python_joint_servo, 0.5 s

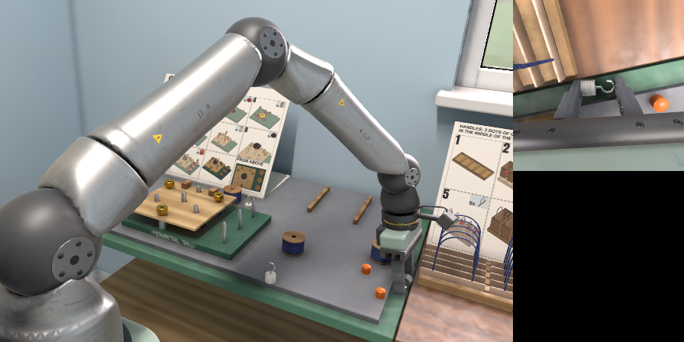R joints 11 57 -28 83 19 41 57, 562 -336 14, -3 -21 -98, -99 13 0, 42. Torso joints 479. Base. Camera -250 -387 539, 84 40 -38, 44 -89 5
arm.servo_j([0.188, 0.995, -0.496, 1.449, 0.324, 0.716, 1.003])
arm.gripper.move(0.042)
torso.move(0.479)
base.move(0.000, 0.000, 0.000)

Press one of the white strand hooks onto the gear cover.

arm.servo_j([0.181, 0.946, -0.493, 1.475, 0.303, 0.724, 0.961])
arm.gripper.move(0.032)
